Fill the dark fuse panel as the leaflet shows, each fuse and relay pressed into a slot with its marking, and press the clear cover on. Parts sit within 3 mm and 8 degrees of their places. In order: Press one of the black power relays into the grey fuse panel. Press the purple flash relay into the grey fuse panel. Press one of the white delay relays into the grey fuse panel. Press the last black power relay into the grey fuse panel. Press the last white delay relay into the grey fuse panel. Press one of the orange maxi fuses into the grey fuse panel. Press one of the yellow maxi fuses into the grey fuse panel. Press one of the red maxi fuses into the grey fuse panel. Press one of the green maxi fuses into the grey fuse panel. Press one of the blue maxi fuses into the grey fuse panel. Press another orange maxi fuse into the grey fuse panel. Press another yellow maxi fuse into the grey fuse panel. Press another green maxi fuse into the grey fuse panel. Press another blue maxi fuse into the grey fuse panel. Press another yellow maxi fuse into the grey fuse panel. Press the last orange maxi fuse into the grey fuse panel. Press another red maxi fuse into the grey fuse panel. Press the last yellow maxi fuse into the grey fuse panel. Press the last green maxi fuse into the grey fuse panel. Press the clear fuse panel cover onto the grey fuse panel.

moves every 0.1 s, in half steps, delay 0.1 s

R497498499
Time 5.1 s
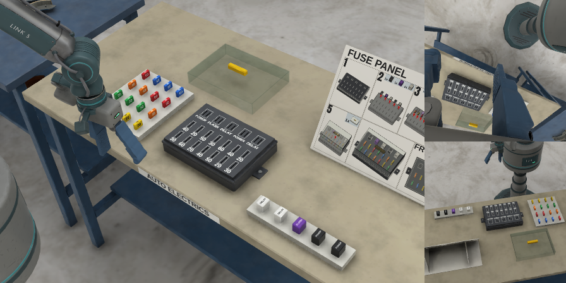C544 R419744500501600500414501550090e350615493

R508502493
R526508485500500500460
R553516472500500500460
R576524460500502500460
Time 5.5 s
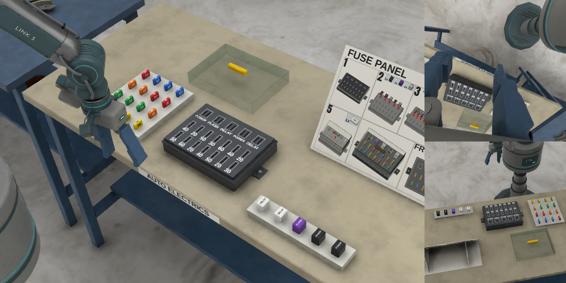C544 R425746497501600500414500550052e356617492

R588530453500504500480
R593532449499506498500
R593530448499508498500
R593530449499508498500
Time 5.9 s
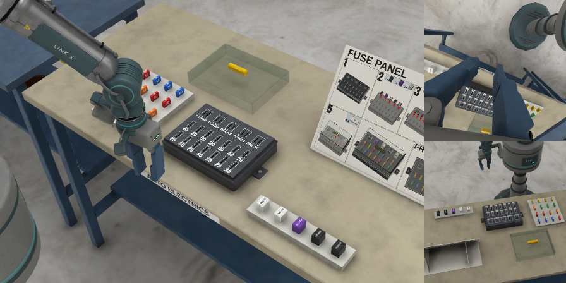C544 R444753487500600500416500554032e374625488

R592530450499508498500
R595530451499508498500
R593532452501508497500
R594534450500510497500
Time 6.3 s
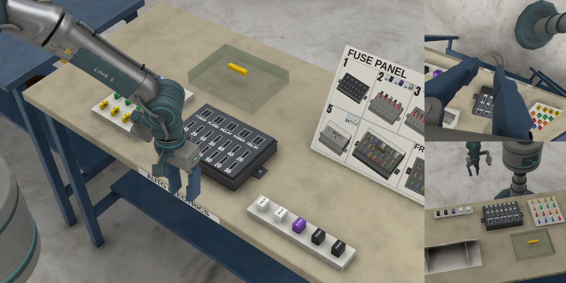C544 R464760477499600501419499558032e390638483

R590538451499510498500
R589542452499508498500
R585552455498508497500
R581560457497506497500
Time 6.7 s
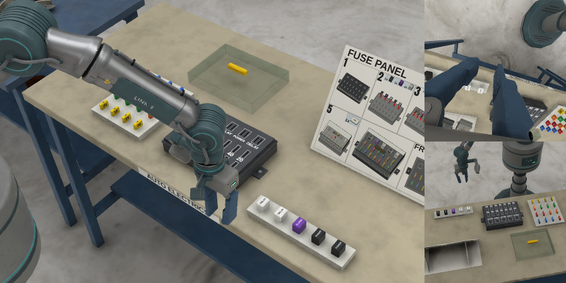C544 R483769467499600500423499564032e404655478

R568568463500504497500
R552574471500504497500
R531566484
R513548494
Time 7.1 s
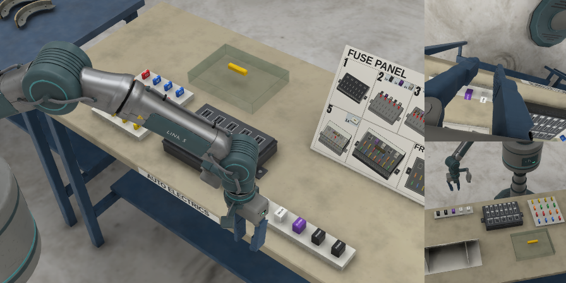C544 R495784461499600501425499566032e414673474

R503526497
hold
hold
R497496500
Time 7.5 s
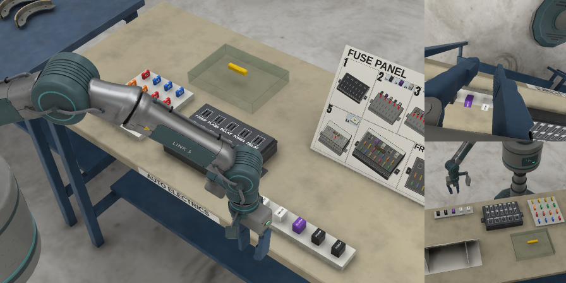C544 R496788461500600500425500566032e415676474

hold
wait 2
R494494500
hold
hold
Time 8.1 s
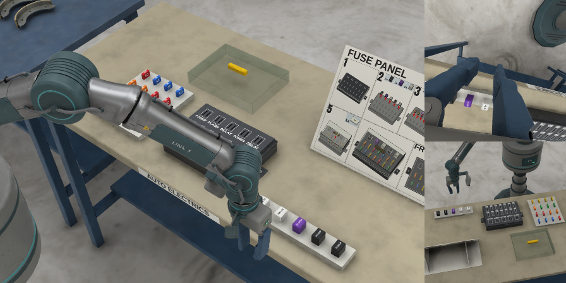C544 R496787461500600500425500566032e414675474

hold
R497496500 B501499500
B506494500
B517485500
B528475500
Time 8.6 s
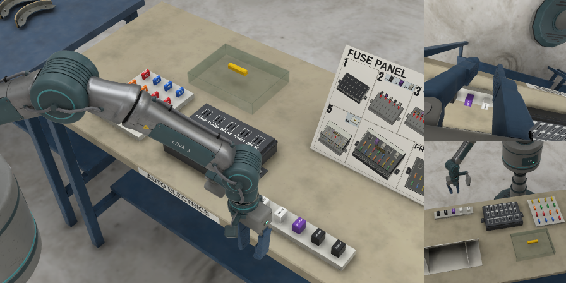C544 R497787461500600500425500566032e418675475

B538467500
B543462500
B544461499
B541463499
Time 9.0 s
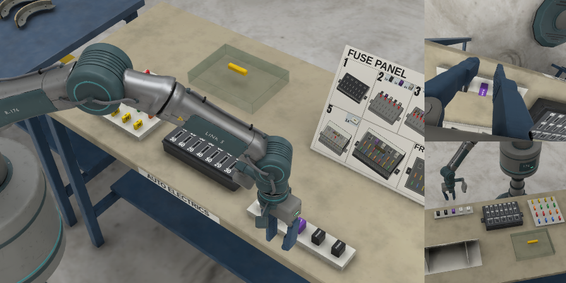C544 R518788468500600500425500566032e439675482

B535469500
B526478500
B514488500
hold
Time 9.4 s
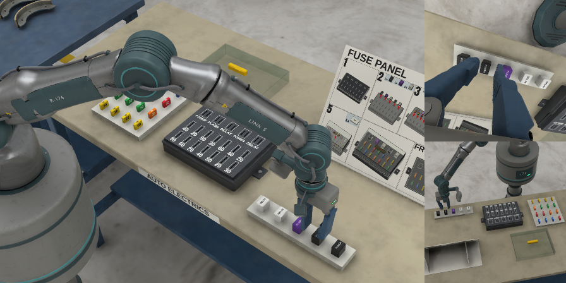C544 R535788474500600500425500566032e453674487

hold
hold
hold
hold
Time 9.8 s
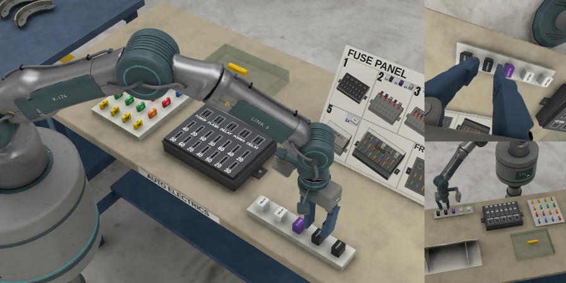C544 R534787473500600500425500566032e453675487

hold
hold
R497498500
R499502501
R500508500
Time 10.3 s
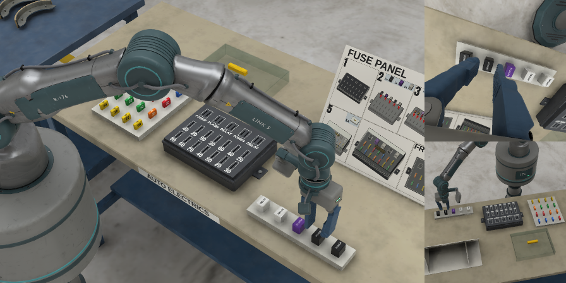C544 R535787474500600500425500566032e453675487

R500508500
R500508500
R499508501
R499510501
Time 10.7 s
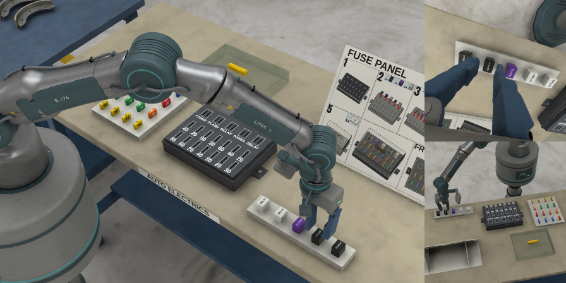C544 R535790474500600500425500566032e454677487

R500508500500498500500
R500508500
R500508500
R498508501
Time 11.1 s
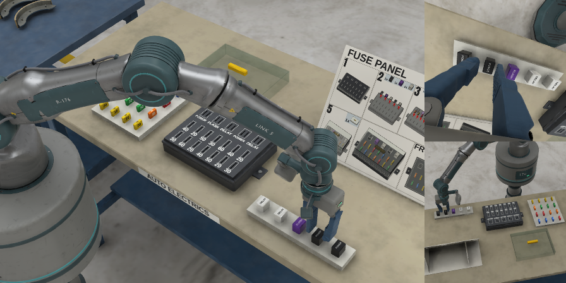C544 R536792474500600500424500565032e455680487

R497508500
R497510500
R496510498
R497508500
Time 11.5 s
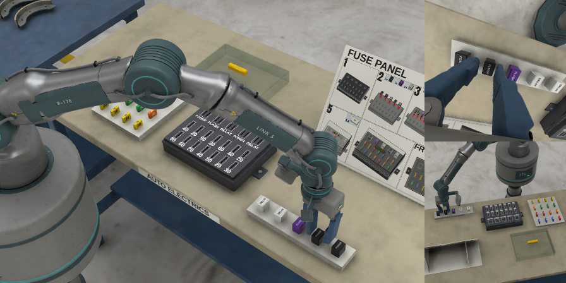C544 R536795474500600500424500565032e456681487

R497508500
R497508500
R497508500
R497508500
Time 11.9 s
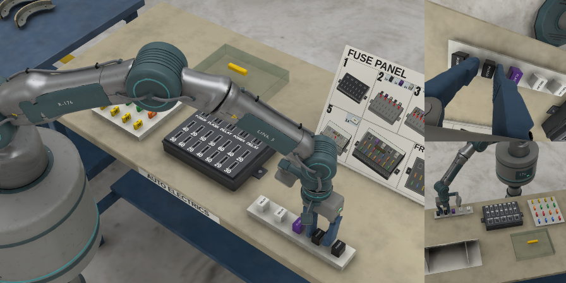C544 R536797474500600500424500565032e456683487

R497508500
R497506500
R496504498
R496504498
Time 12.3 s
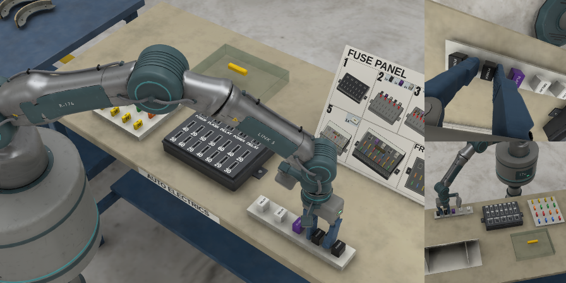C544 R536799474500600500424500565032e457684486

R497504500
R497506500
R497498500
hold
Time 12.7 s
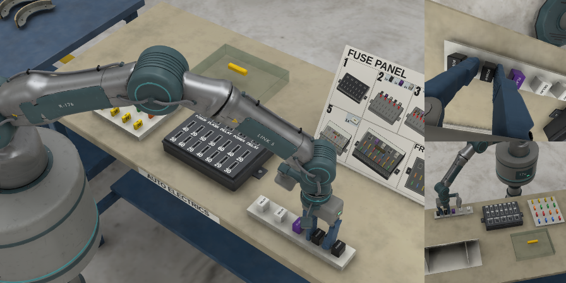C544 R536800474500600500424500565032e457685486

hold
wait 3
R500496497
R502494496499500498468
hold
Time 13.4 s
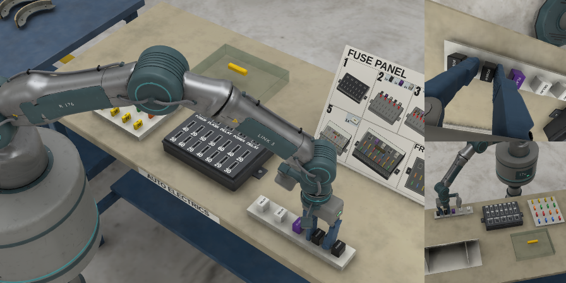C544 R536800474500600500424500565032e457685486

hold
R497494500
hold
hold
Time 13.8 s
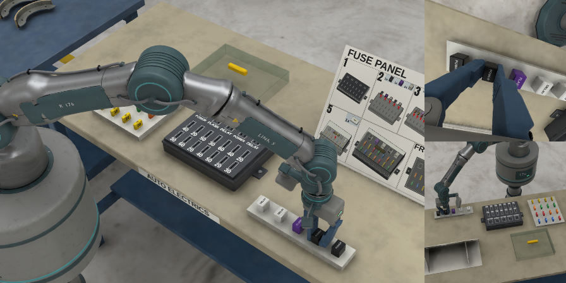C544 R537799474500600500424500565021e457684486

R497494500
R497476500
R496452501
R491424508
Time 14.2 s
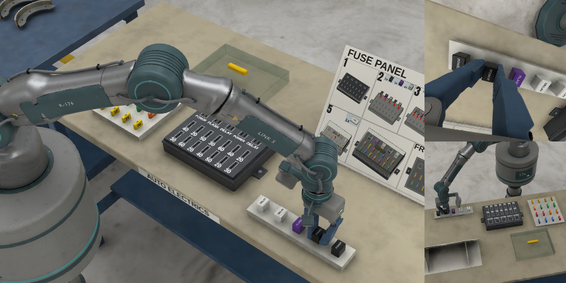C544 R537795474500600500424501565021e456681487

R484410522
R469418547
R453442572
R444468588
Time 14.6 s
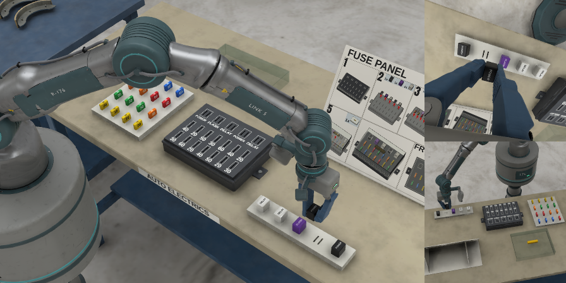C544 R531780483501600499424501565021e450666492

R440486593
R439496594
R439496594503500503500
R439496594
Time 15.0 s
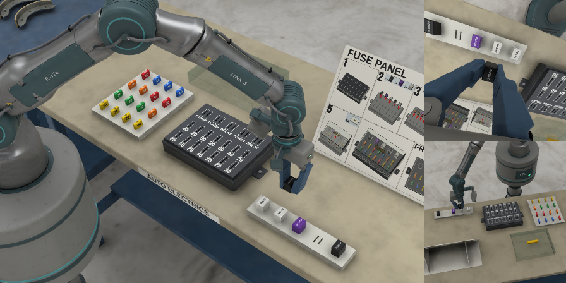C544 R519778502500600499424501565021e444655502

R439496595
R439498595
R439496595
R439496595
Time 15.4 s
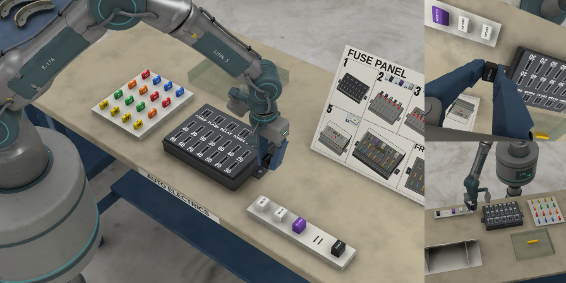C544 R507779522500600500424500565021e439649513

R439498595
R439498595
R439498595
R439496595
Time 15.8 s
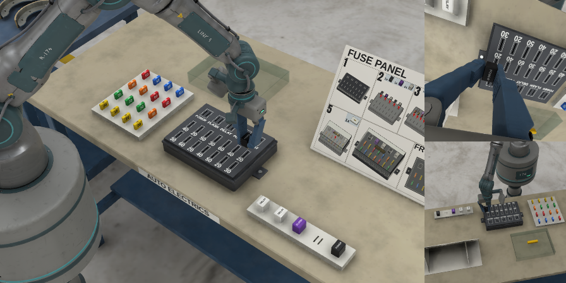C544 R494779542500600500424500565021e433645524

R439496595503500503500
R439496595
R440496595
R440498595
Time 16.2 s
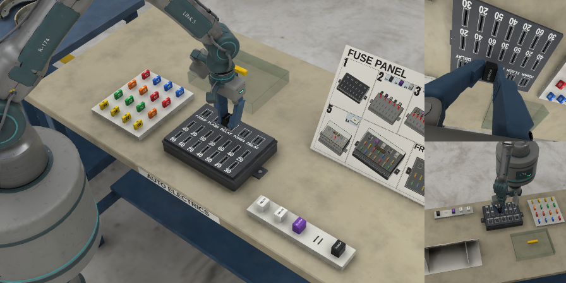C544 R482779562498600500424499565021e427643535

R440498592
R443506584
R451514572
R469524546
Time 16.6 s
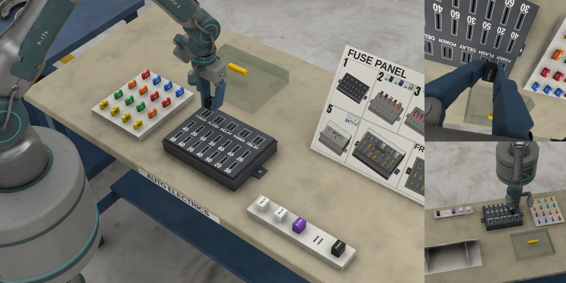C544 R471780580498600500424498565021e422643545

R486526523
R494518505
hold
hold
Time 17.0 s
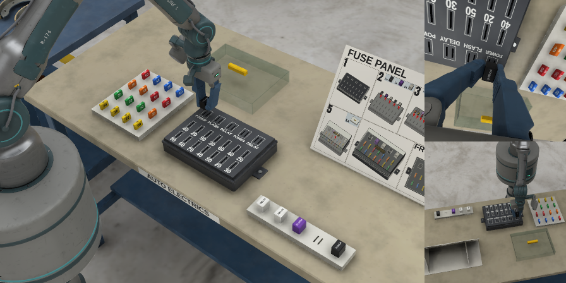C544 R469785583498600501424498565021e423646547

hold
R497506500
R497516500
R497518500
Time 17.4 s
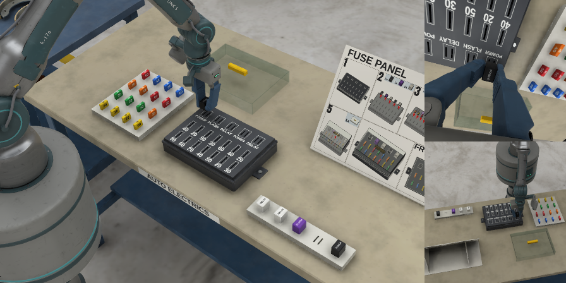C544 R469786583498600501424498565021e423647548

R496514498500500497500
R496512498
R496512498
R497514500
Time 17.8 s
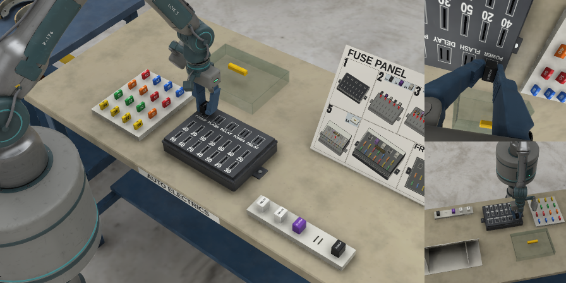C544 R469789583499600501424499565021e424648549

R497516500
R497518500
R496522498
hold
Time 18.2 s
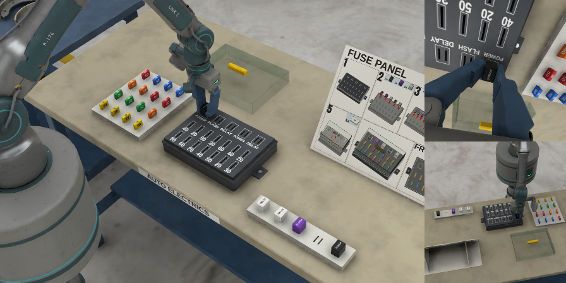C544 R469791583500600501424499565021e425650550

R496512498
R496502498
R496494498
R496492498501500502500
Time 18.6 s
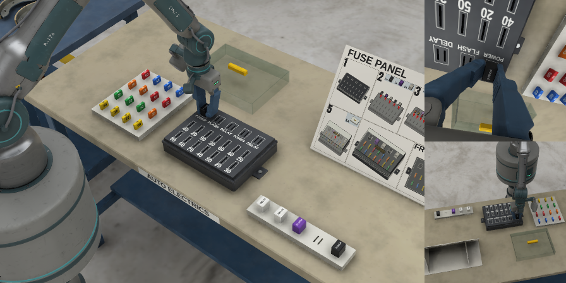C544 R469791583499600501424499565021e425650550

hold
hold
R496494498500500500515
R496494498500500500508
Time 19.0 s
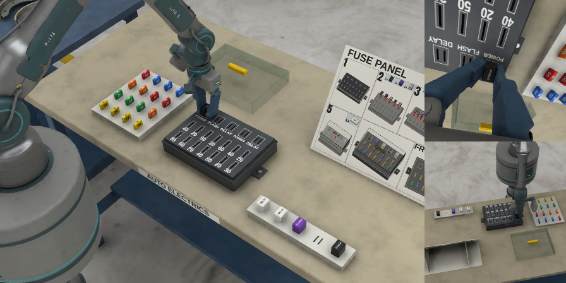C544 R469791583499600501424498565021e425650549

R496488498
R497482500
R496468501
R499458498
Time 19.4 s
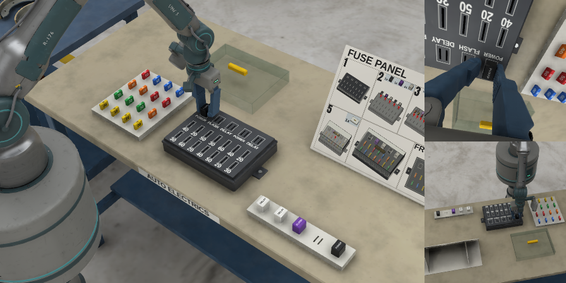C544 R469788583499600501424498565029e424647549

R508458482
R519466462
R534480436
R545490415
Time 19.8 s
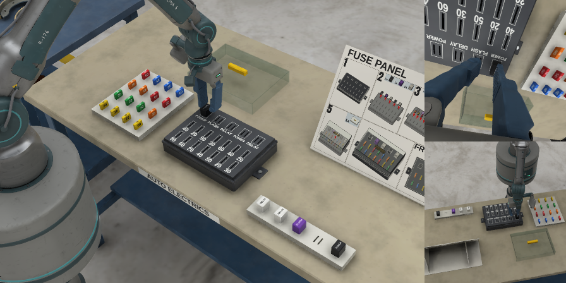C544 R473781576499600501424498565029e423643543

R550496405
R551496404500500500503
R550498405
R550498405
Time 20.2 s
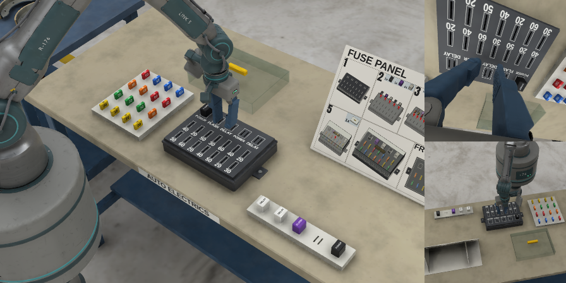C544 R484781556499600502424498565029e429644531

R549498405
R551496404496500498500
R551496404
R550498405
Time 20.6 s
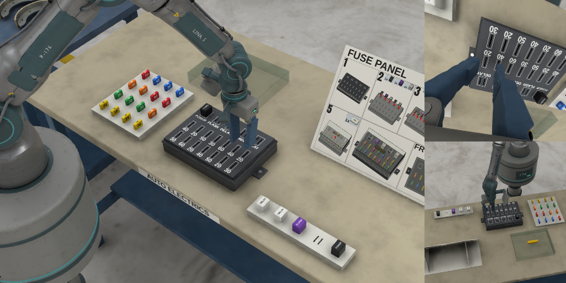C544 R495781537499600501424498565032e435646521

R551498404
R552498404
R549496404
R550496405
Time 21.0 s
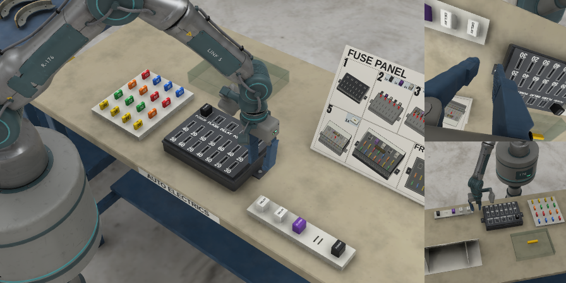C544 R507781517499600501424499565032e440650510

R550498405
R551498404497500497500
R550500405
R547502408
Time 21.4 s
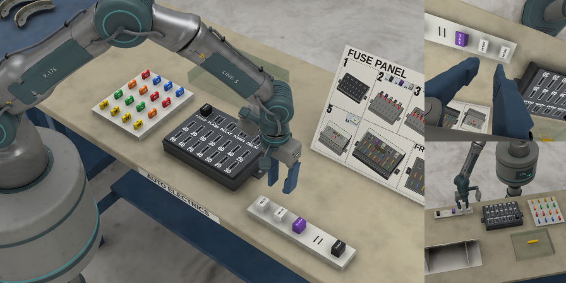C544 R518781497500600500424500565032e445656499

R541518419
R534534436
R518540463
R507532483
